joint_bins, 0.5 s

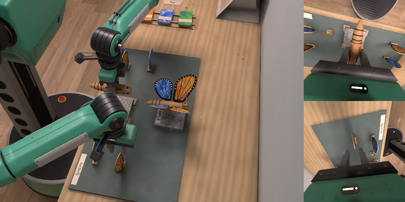R joints 81 69 -77 114 -89 93 -48, 509 -359 145, 0 6 -100, -100 -6 0, 30. L joints 88 0 -87 102 88 -93 -74, 420 -137 137, 0 0 -100, -7 100 0, 33. Torso joints 581. Camera 739 -798 1015, -17 58 -80, 97 26 -1

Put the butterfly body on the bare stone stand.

128 128 128 128 128 128 128 70 122 128 122 127 121 133 126 1 127
